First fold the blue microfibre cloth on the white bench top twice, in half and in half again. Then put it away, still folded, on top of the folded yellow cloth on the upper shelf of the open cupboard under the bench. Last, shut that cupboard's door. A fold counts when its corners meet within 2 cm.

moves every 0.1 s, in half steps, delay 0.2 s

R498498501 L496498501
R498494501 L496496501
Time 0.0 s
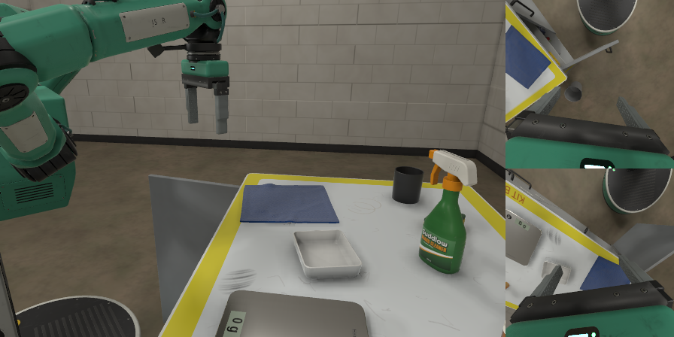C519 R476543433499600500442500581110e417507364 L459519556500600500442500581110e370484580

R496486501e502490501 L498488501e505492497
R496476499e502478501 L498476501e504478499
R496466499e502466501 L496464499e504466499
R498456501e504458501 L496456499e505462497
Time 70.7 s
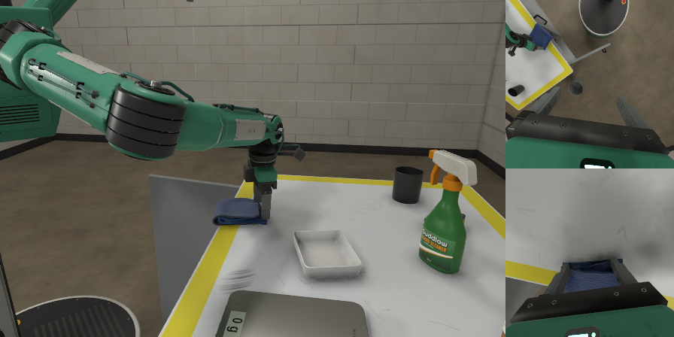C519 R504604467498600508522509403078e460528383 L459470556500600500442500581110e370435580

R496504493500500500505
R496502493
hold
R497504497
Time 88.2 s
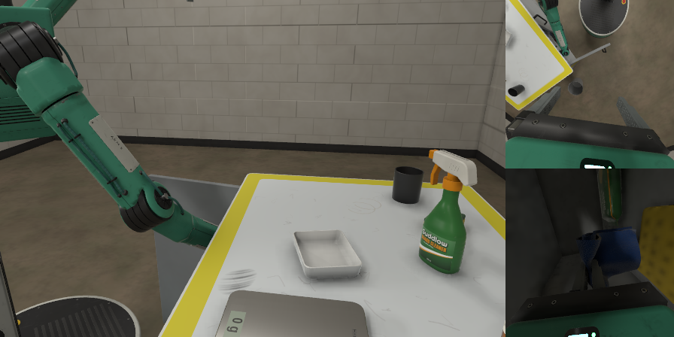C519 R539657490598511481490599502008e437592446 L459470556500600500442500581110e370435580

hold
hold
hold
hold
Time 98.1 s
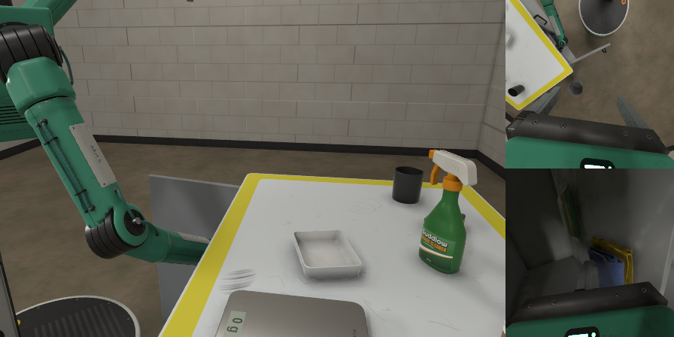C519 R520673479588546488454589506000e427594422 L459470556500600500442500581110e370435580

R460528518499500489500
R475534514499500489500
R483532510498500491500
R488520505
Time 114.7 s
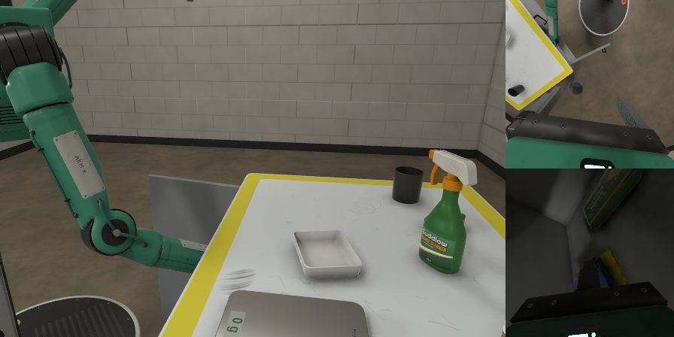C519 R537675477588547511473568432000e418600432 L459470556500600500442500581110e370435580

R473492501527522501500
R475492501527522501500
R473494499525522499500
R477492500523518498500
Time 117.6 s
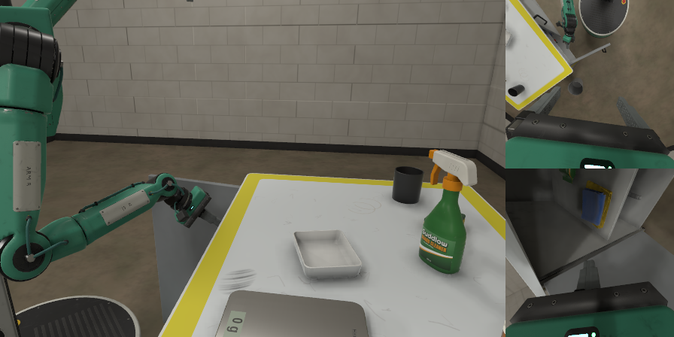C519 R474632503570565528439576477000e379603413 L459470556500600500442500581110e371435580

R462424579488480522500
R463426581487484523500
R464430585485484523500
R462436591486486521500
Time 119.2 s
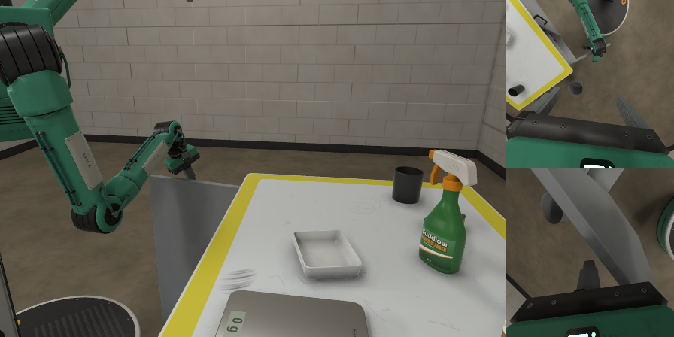C519 R446621559531592526430540441000e399604463 L458470556500600500442500581110e370435580

hold
hold
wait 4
R493500473499506502500
R484500444499512502500
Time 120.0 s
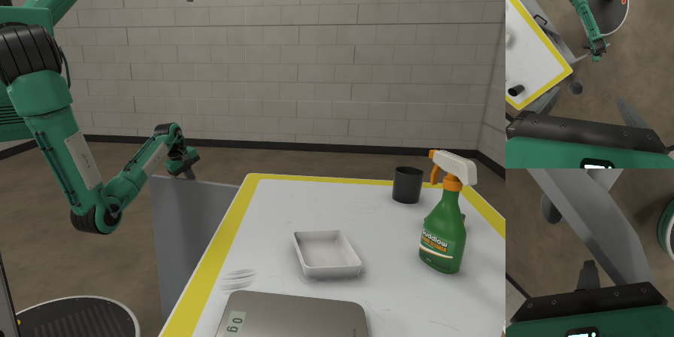C519 R446622559531592526430540441000e399604463 L458470556500600500442500581110e371435580

R477500419499516502500
R474498406498520501500
R475498404498522501500e453508439
R481500412498522501500
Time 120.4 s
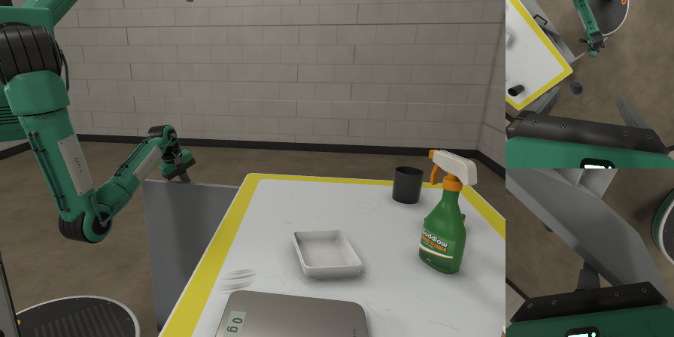C519 R443622546531592523424539447000e395606455 L458470556500600500442500581110e371435580

R487500426498520501500
R497500445499516502500
R498500468
hold
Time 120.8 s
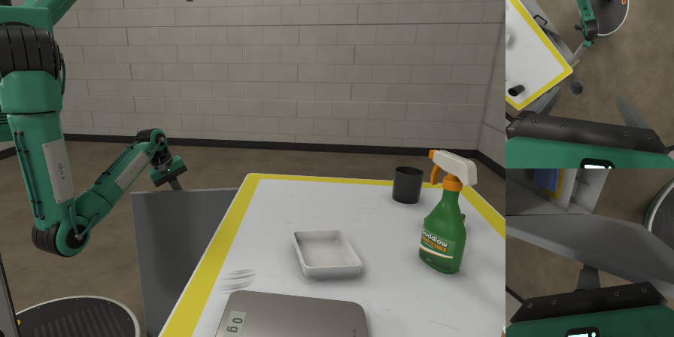C519 R440622529533593517417537459000e386607443 L458470556500600500442500581110e371435580

hold
hold
hold
hold
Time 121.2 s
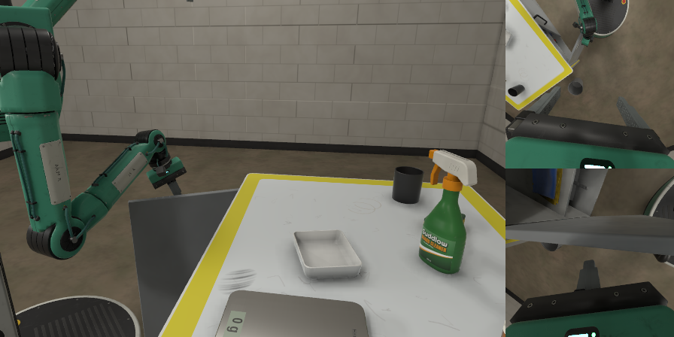C519 R440622526533593516416537461000e385607440 L459470556500600500442500581110e371435580

hold
hold
hold
hold
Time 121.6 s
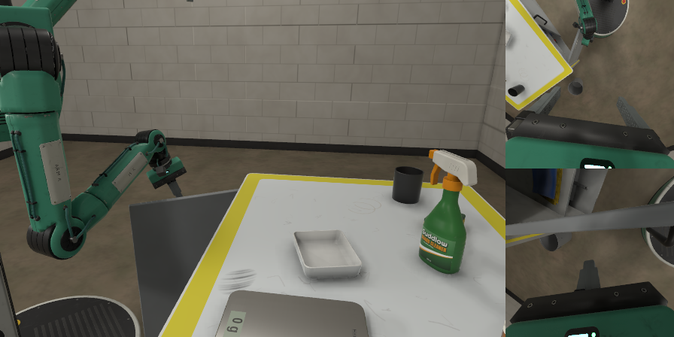C519 R440622526533593516416537461000e385607440 L459470556500600500442500581110e371435580

hold
R502498478500508500500
R506498456500514500500
R510500441500518500500
R516500434500520500500
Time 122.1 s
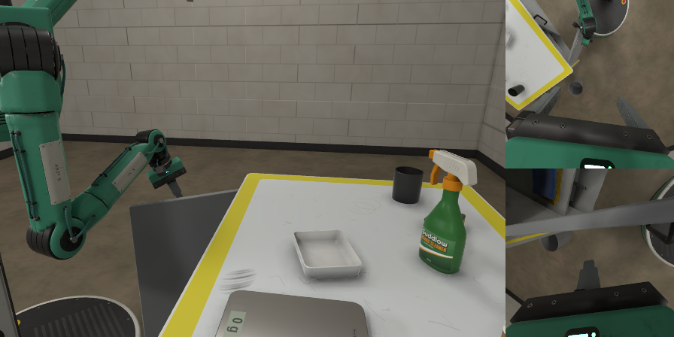C519 R440622525533593516415537463000e384607439 L459470556500600500442500581110e371435580

R522498427499522498500
R529498425500522494500e484496460
R538498423501520490500e483494456
R542498424502520486500
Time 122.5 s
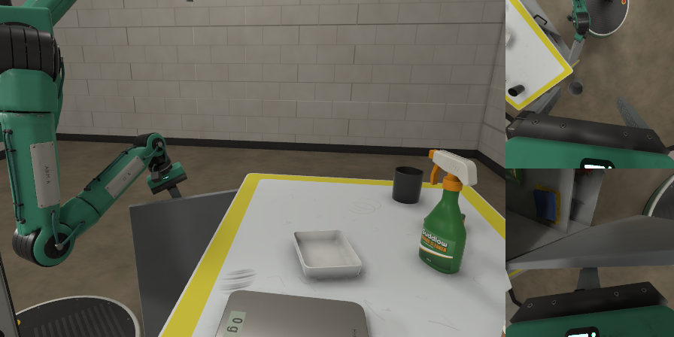C519 R444622511535593511410537475000e381606431 L458470556500600500442500581110e371435580

R547498428503520480500
R552500431503518476500
R559498437501516473500
R564498443500516471500
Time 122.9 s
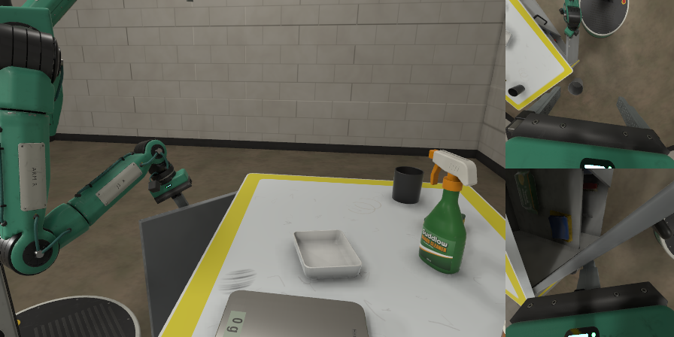C519 R454622496546589506412546490000e378604420 L459470556500600500442500581110e371435580

R568498448500516469500
R571498453500516471500
R565498462499514475500
R556498470498512477500
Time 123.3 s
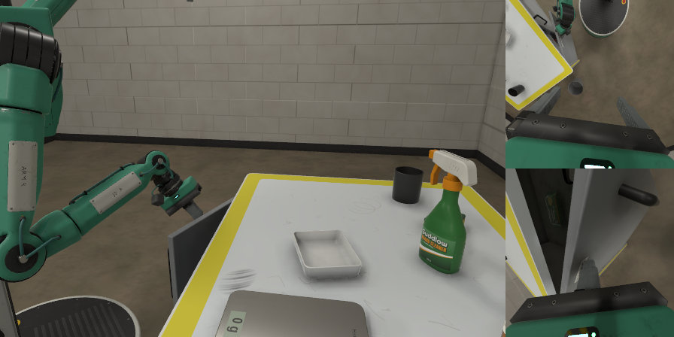C519 R468622483563577501423563500000e377602412 L459470556500600500442500581110e371435580

R541498480499508481500
R533496486498506485500
R527496491497506489500
R520494495498506491512
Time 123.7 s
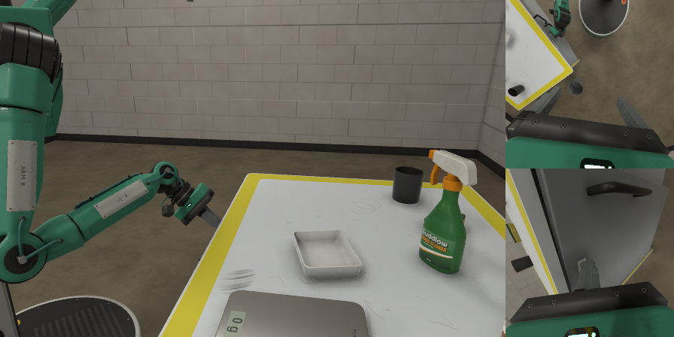C519 R480623477575566494434575506000e379601410 L459470556500600500442500581110e371435580

R489484501
R456470509501500498528
R430458512501500498500
R423454514501500498508
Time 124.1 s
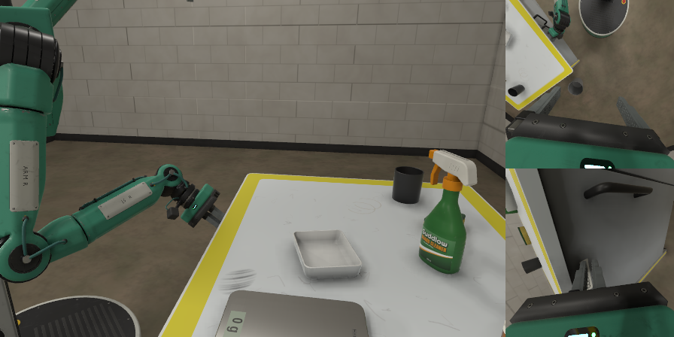C519 R484621476578561491439579508012e380602412 L459470556500600500442500581110e371435580

R434460513
R454470510
R476484506
R491494502
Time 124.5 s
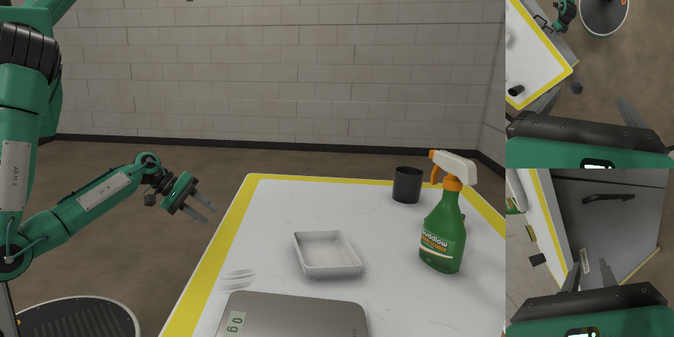C519 R471613478579561491440579508036e370601411 L458470556500600500442500581110e371435580

hold
hold
hold
hold
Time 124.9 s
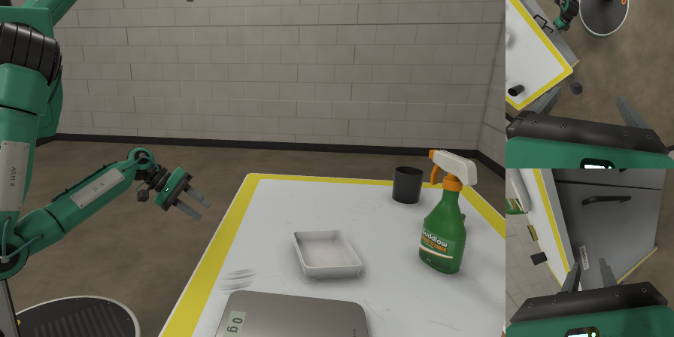C519 R466611478579561491440579508036e368601412 L459470556500600500442500581110e371435580

hold
hold
hold
hold
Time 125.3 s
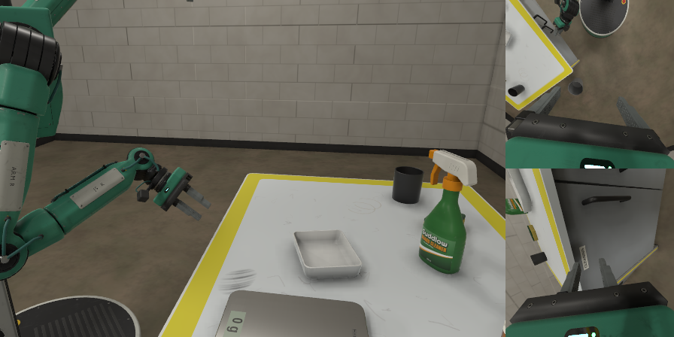C519 R466611478579561491440579508036e368601412 L459470556500600500442500581110e371435580

hold
hold
hold
hold
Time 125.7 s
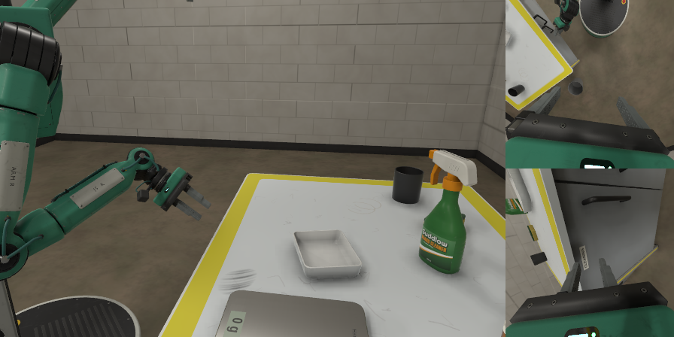C519 R466611478579561491440579508036e368601412 L459470556500600500442500581110e371435580

done
